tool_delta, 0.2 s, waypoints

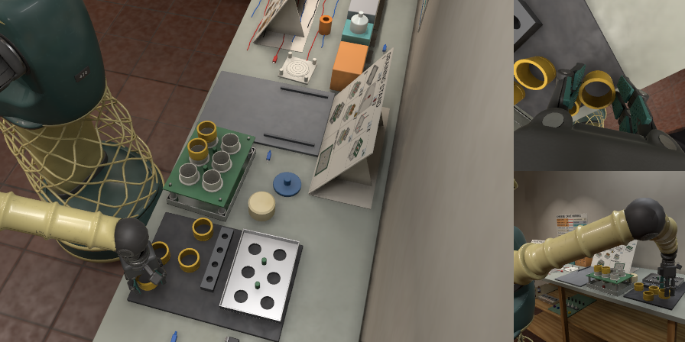R -292 1276 562, 0 100 1, -91 1 -42, 56. Camera 1354, -1 82 58, 100 1 0

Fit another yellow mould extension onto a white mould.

R445450437499500500490
